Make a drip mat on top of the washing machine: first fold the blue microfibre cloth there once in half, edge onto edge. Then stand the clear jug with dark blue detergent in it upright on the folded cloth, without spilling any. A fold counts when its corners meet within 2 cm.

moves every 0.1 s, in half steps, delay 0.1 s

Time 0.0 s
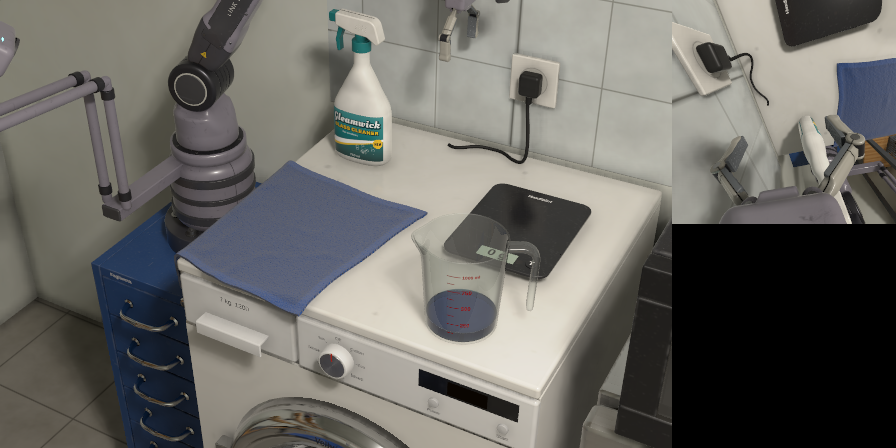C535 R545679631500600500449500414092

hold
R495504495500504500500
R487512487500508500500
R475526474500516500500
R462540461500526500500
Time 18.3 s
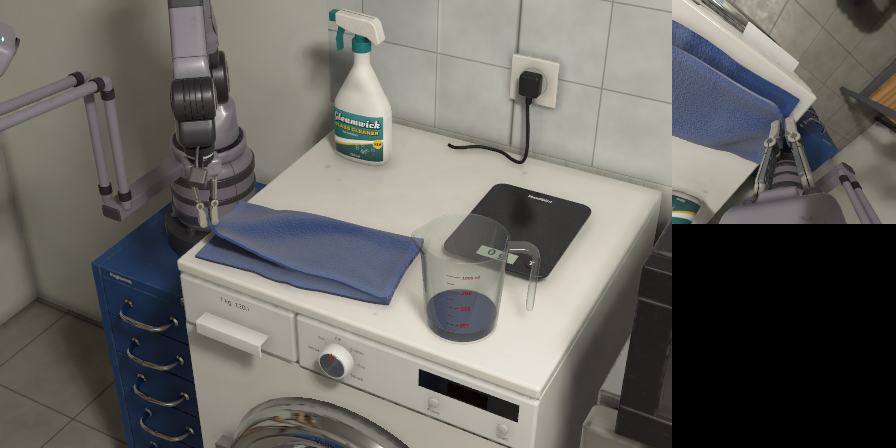C535 R445719573500600500406500465003

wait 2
R497510497
R493522494
R490532492
R488538491
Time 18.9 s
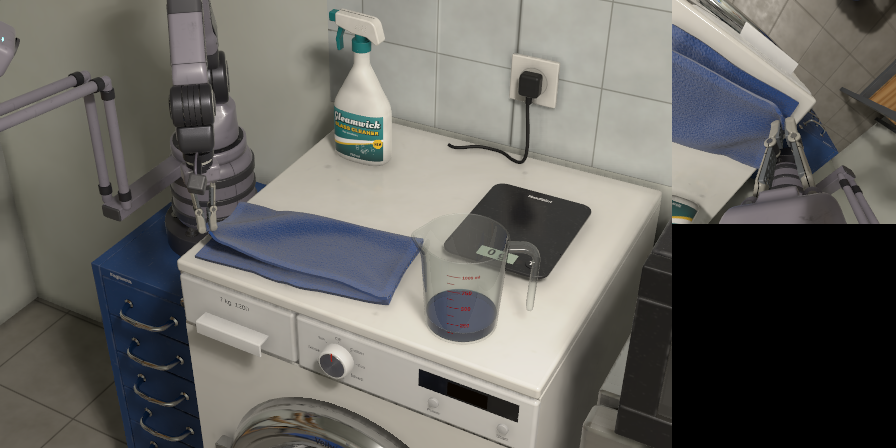C535 R443723571500600500406500465003

R489534493
R491526494500500500521
R495514495
hold
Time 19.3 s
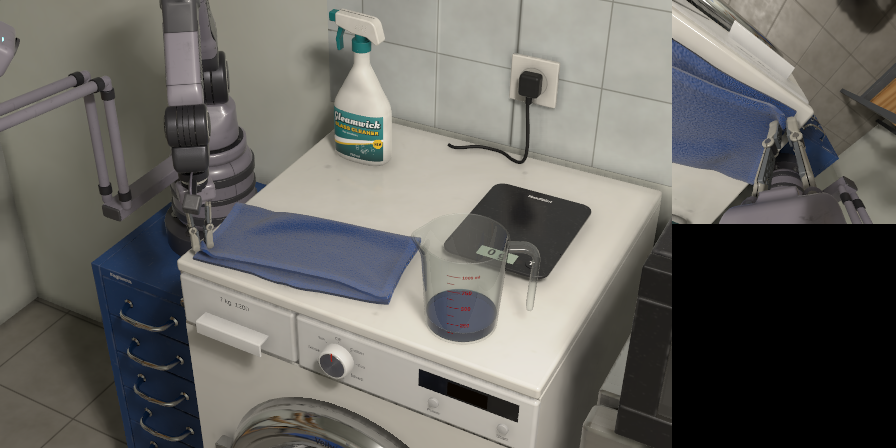C535 R441729570500600500406500465012

hold
hold
hold
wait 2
R500486500
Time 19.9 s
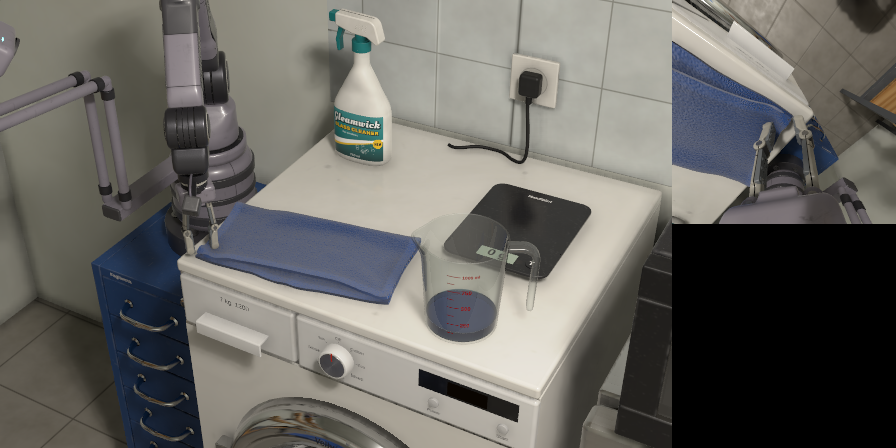C535 R441729570500600500406500465024

R502470500500500500508
R509454496498498498500
R523444491497492495500
R549438480492480490500
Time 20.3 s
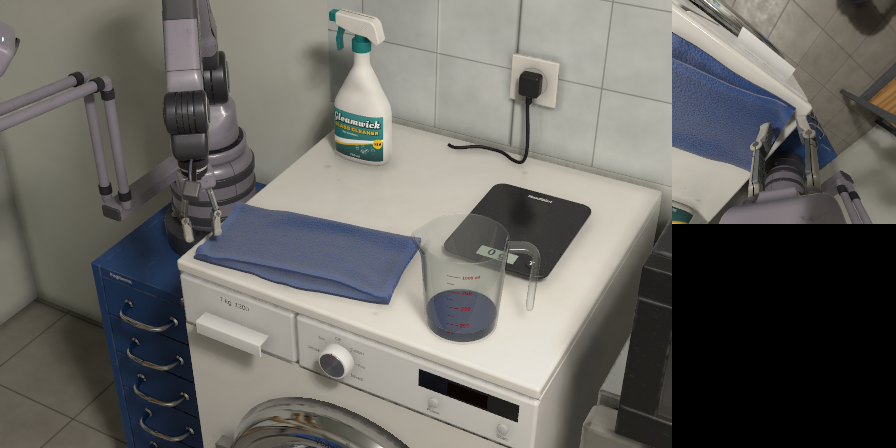C535 R444719569502600499407501462032

R576436472487470483500
R593432468484462480500
R600428465480460477500
R604426464480460477500
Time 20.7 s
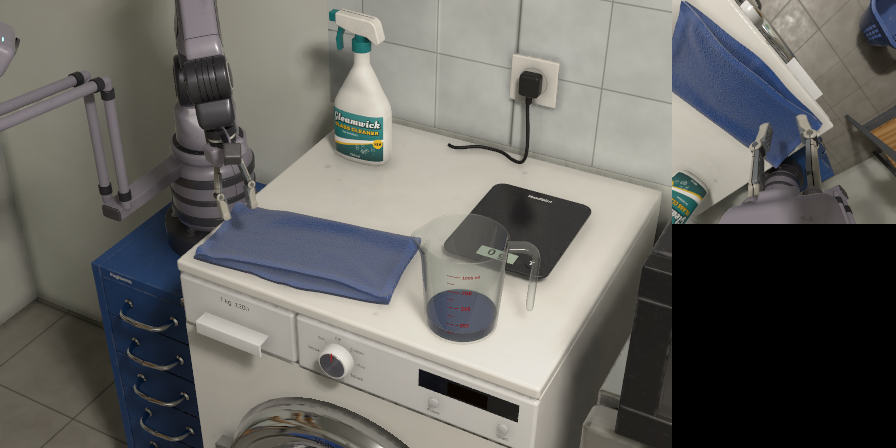C535 R463704562518598490421508439032

R605430462482460478500
R607436462483460476500
R609444461483460476500
R613456460482460478500
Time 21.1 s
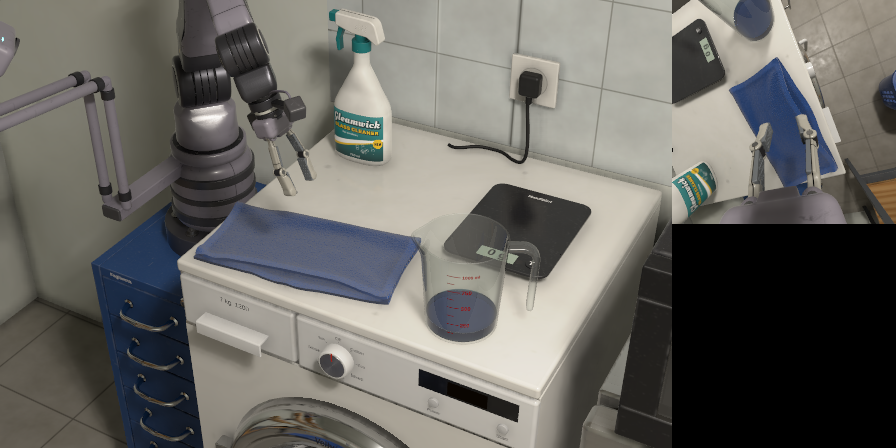C535 R487690554538591486446510417032

R616466458480460477500
R618476459480460477500
R615484460482462478500
R602494465486470480500
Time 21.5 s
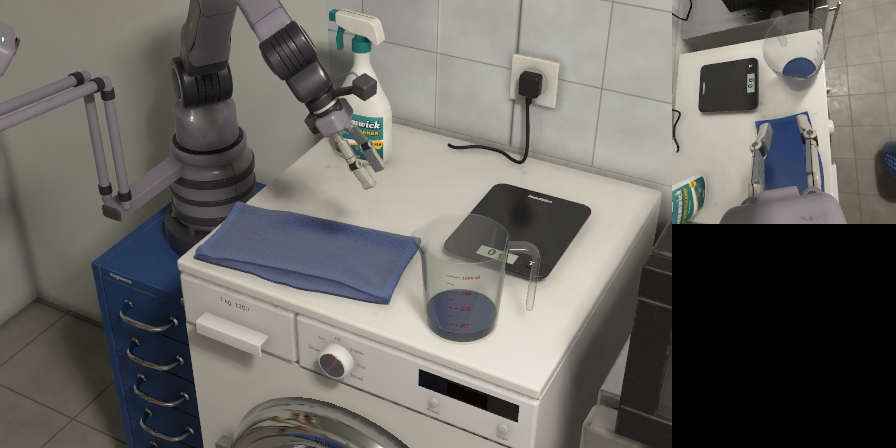C535 R513684545557582488475504403032

R582508473491478486500
R559526482493486492500
R543542489
R530540494
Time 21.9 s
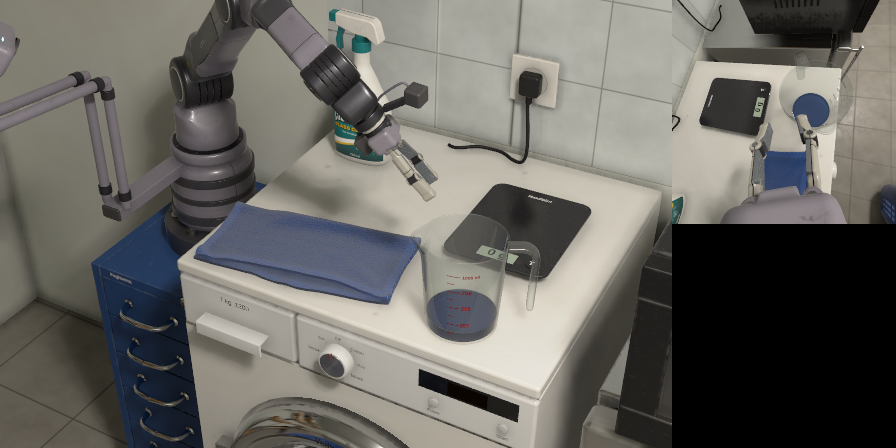C535 R527689541563577491486500401032

R521530497500500498500
R509518498
R502506500
hold
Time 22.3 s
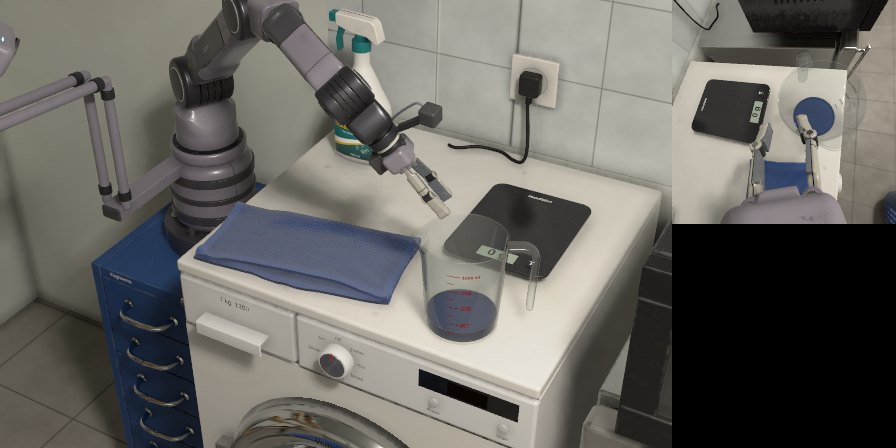C535 R530693541564577491486500401032

hold
R509510498
R517522496
R526532495
R531536497
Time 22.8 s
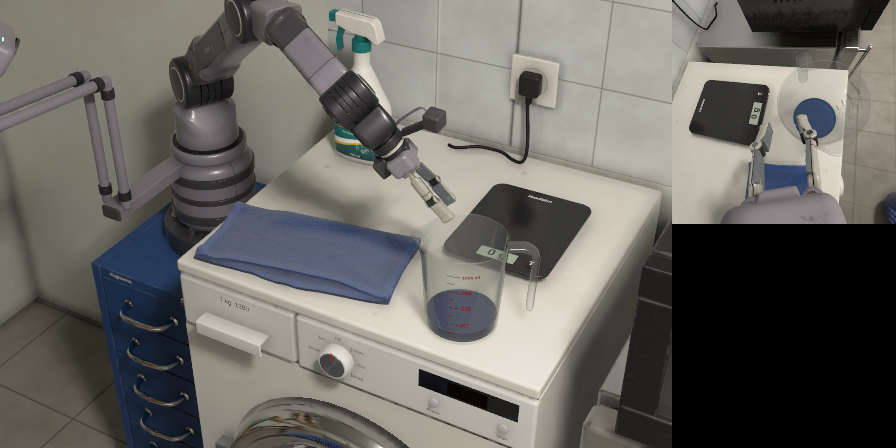C535 R533696540564577491486500401032

R528534496
R519526496
R513514499
R504504499
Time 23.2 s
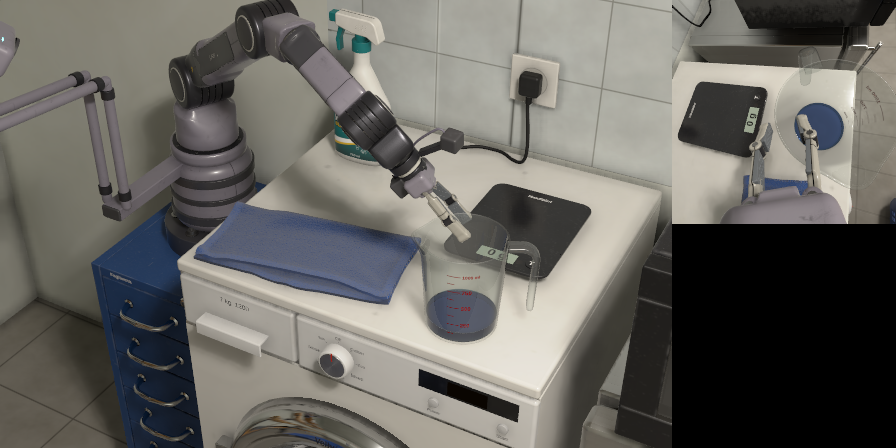C535 R538703540564577492486500401032

hold
R500500500500500500468
R500500500
hold
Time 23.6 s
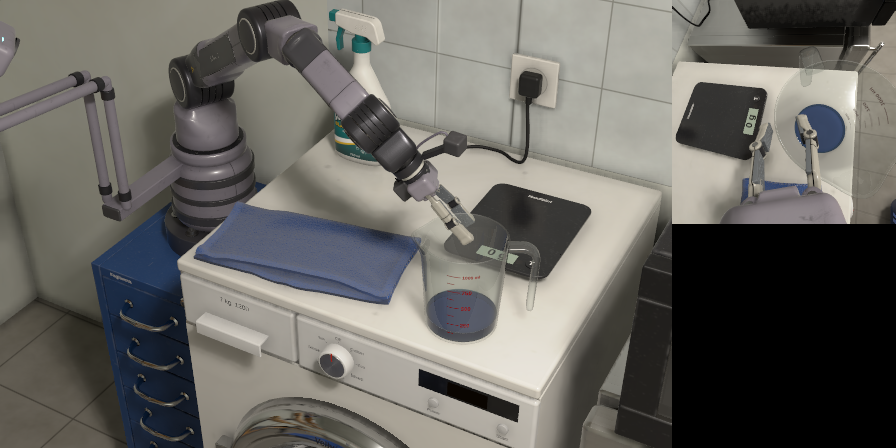C535 R538703539564577491486500401031

hold
hold
hold
hold
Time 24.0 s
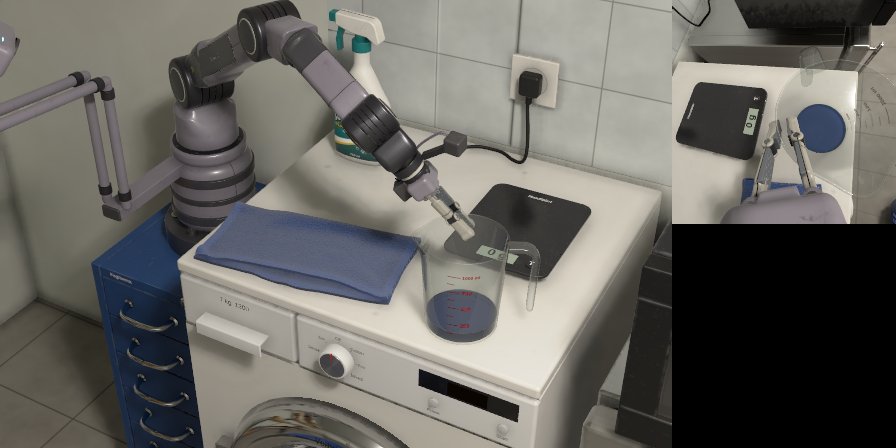C535 R538703539564577491486500401006

hold
hold
hold
R498486502500500500500
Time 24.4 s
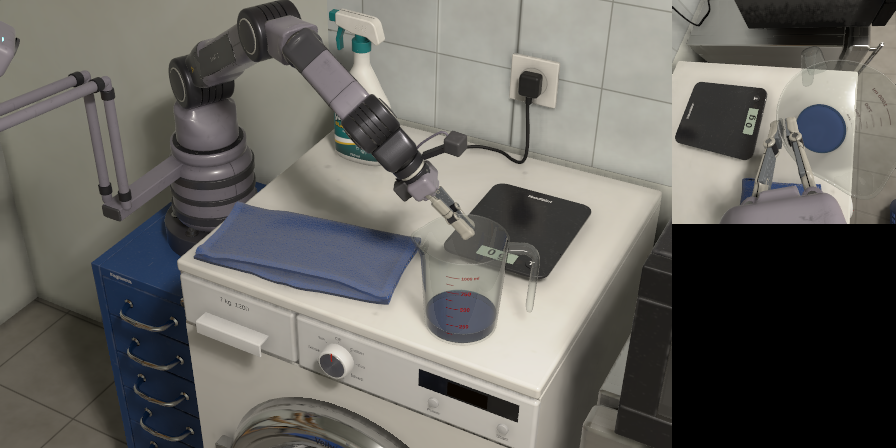C535 R538703539564577491487500401005

R493470505498500500500
R490456508496500501500
R485446511494500501500
R478450518494500499500
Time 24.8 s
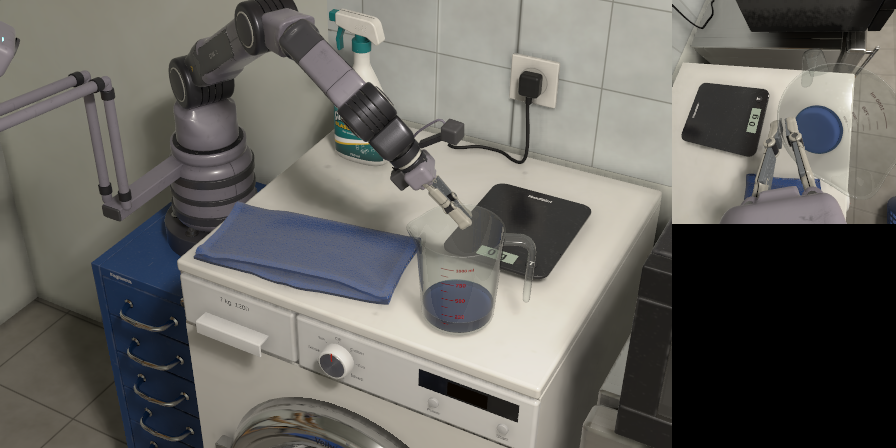C535 R537696541563577490486498401005

R468460524494500499500
R452476539
R438488550
R430494556498500502500
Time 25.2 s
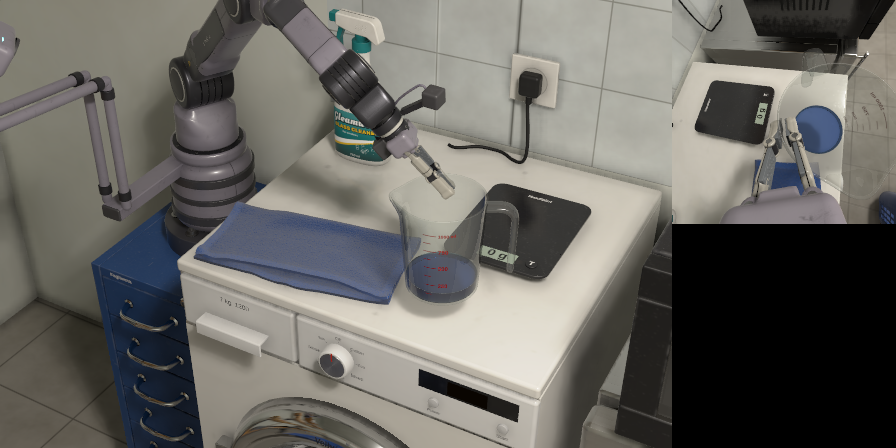C535 R528689548564576488486496401005

R430496558498500502500
R430496558
R430498556
R430498556
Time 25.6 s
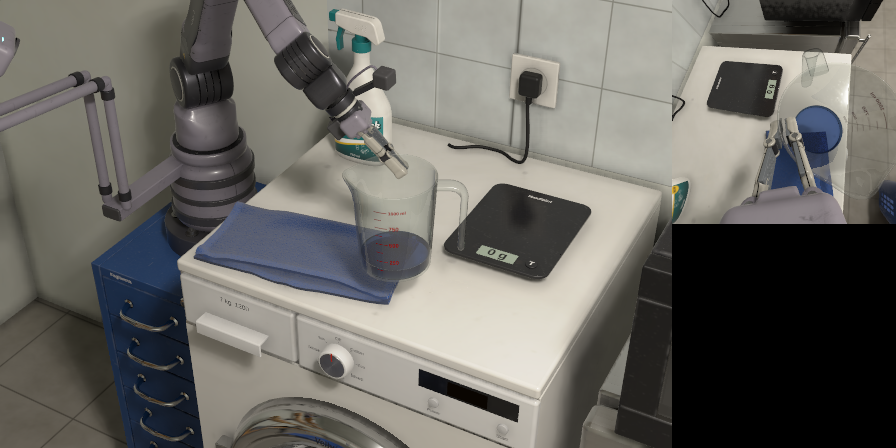C535 R512689560564576487486495401005

R430498558
R430496558
R430496556
R430498556
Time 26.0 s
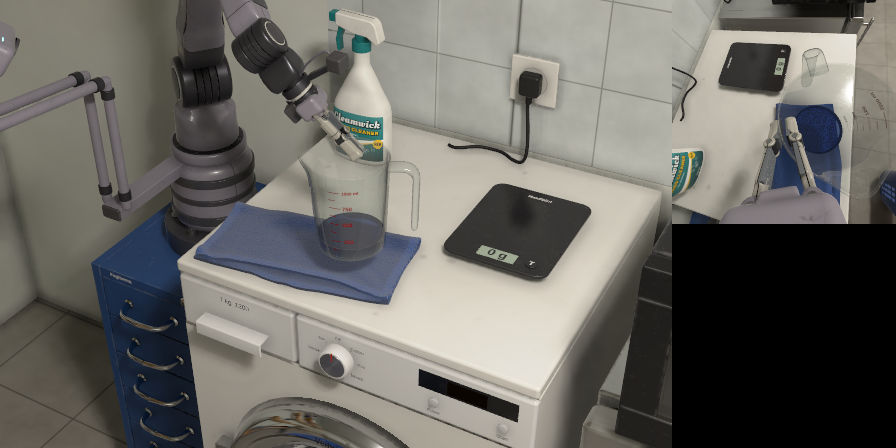C535 R497688573564576487486495401005

R435500553
R452510539
R472522523
R488534510
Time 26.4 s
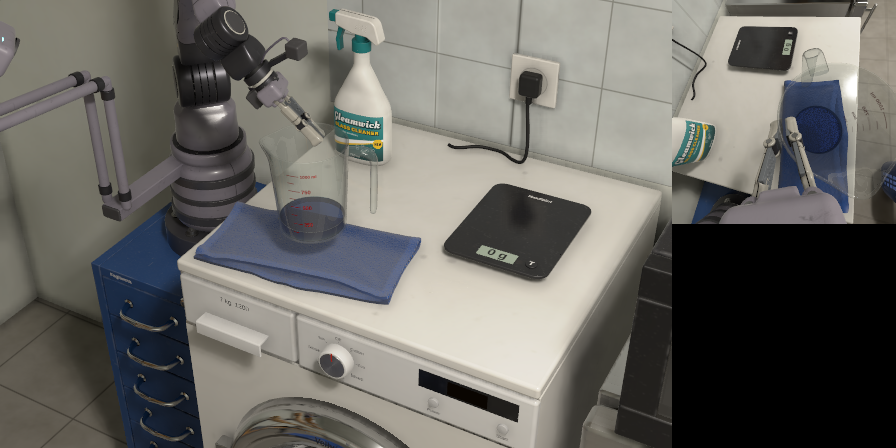C535 R485690583564576487486495401005

R495538503
R498534502
R498528500
R500520500
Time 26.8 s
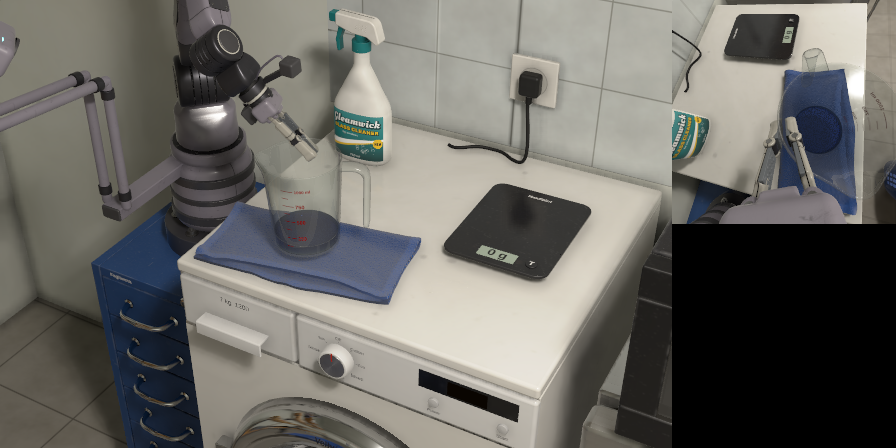C535 R484698584564576487486495401005

R500514500
hold
hold
hold
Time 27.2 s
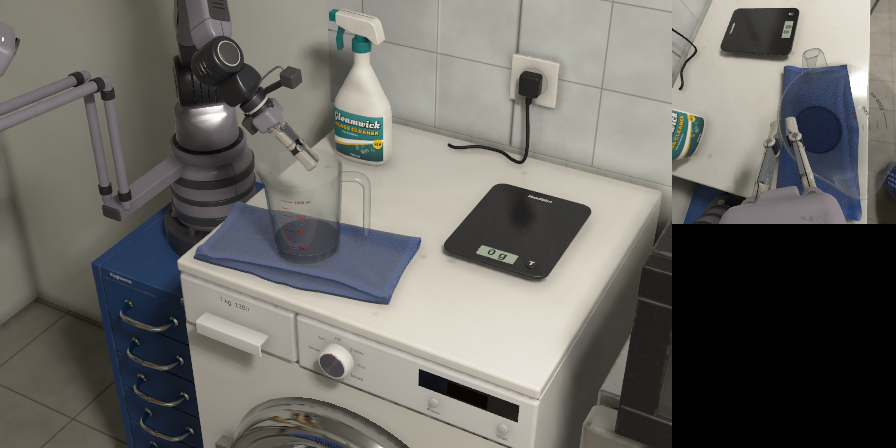C535 R484701584564576487486495401005

R500502500
R500504500500500500526
hold
R500502500
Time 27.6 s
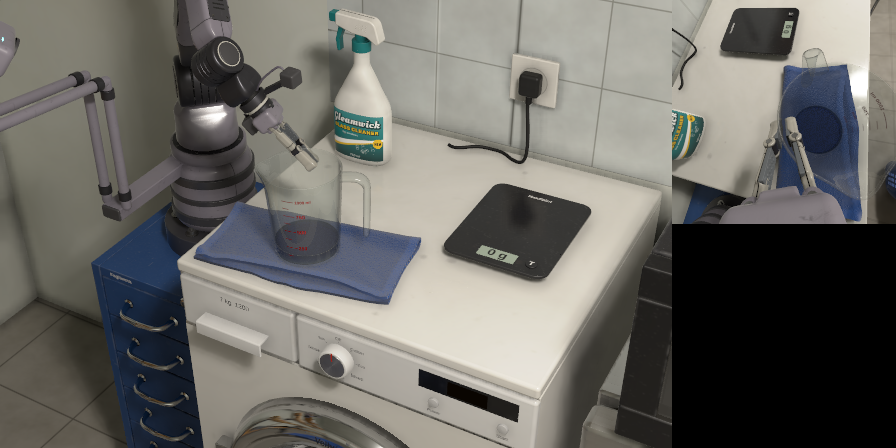C535 R484701584564576487486495401006

hold
hold
hold
R498498500
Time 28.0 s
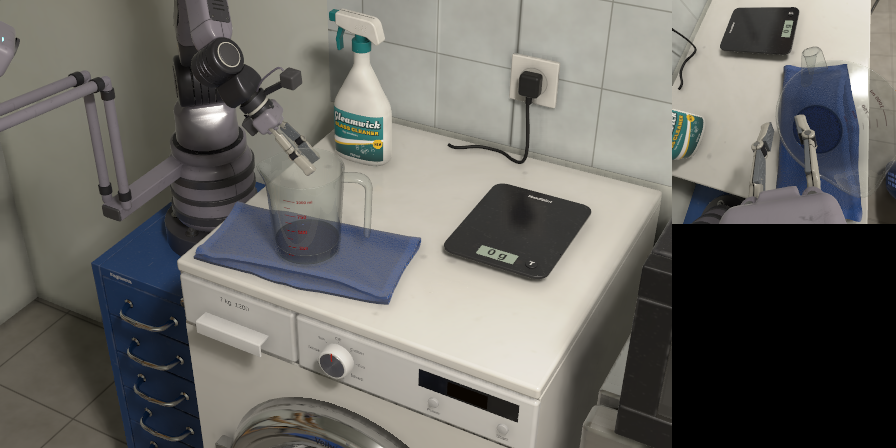C535 R484701584564576487486495401032

R491490502
R481478504
R470464506
R463452508
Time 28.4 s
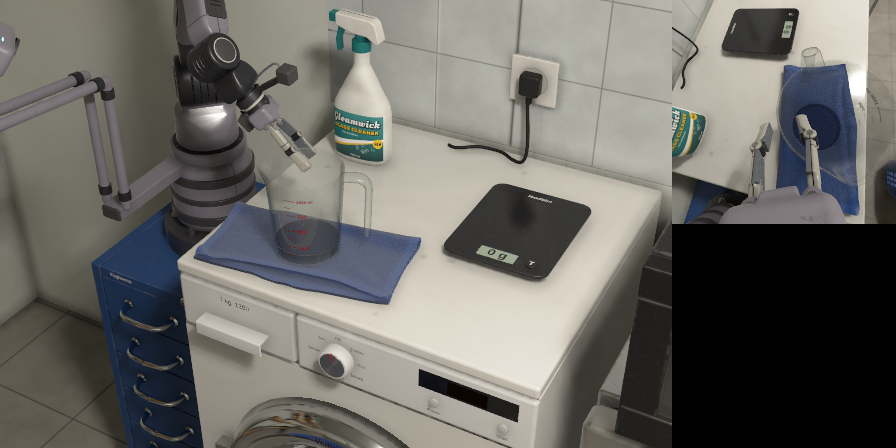C535 R481698584564576487486495401032

R466444515
R470438522
R479432528
R487432532
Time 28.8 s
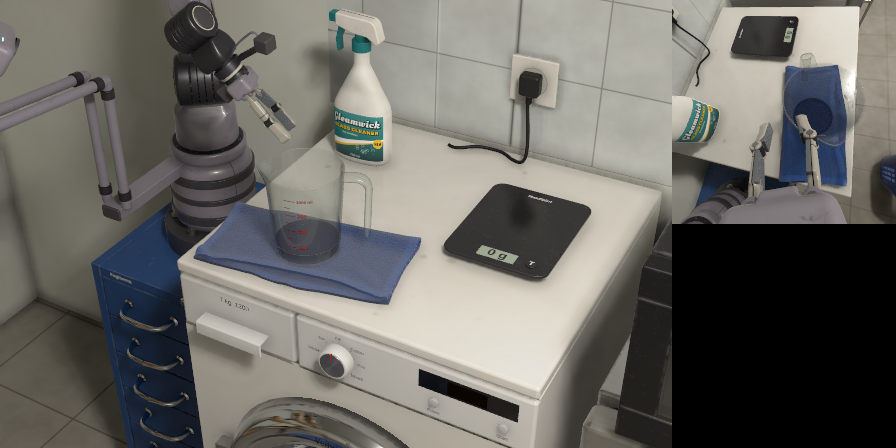C535 R473685588563576487486495401032

R492446527
R496466518
R498484508
hold
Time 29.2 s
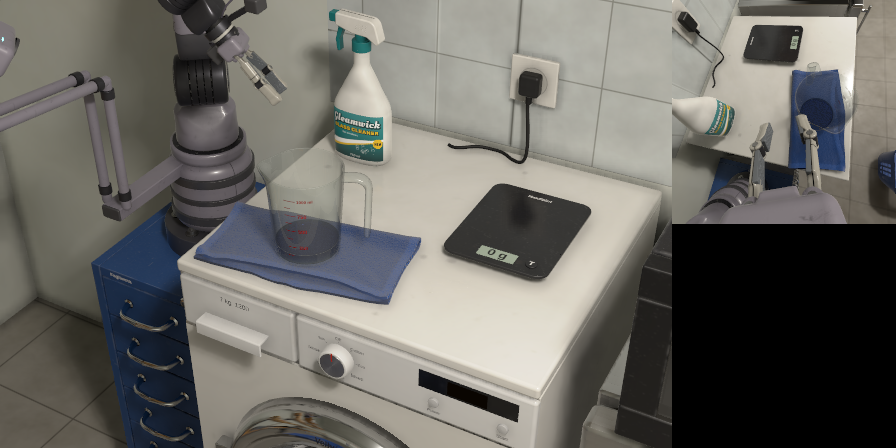C535 R472675593563576487486495401032

R500500500
hold
hold
hold
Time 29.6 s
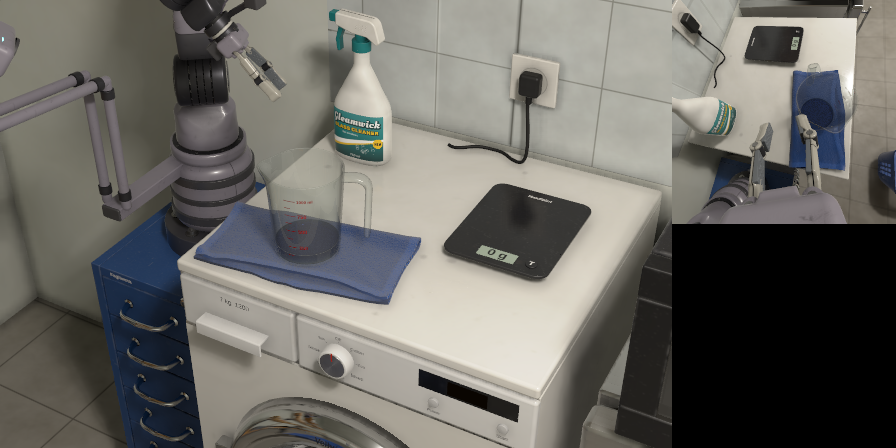C535 R472675593563576487486495401032

hold
hold
hold
hold
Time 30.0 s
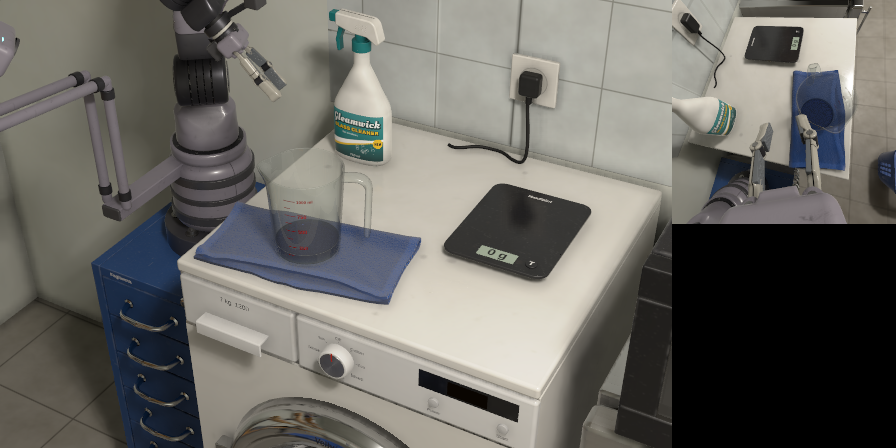C535 R472675593563576487486495401032

done
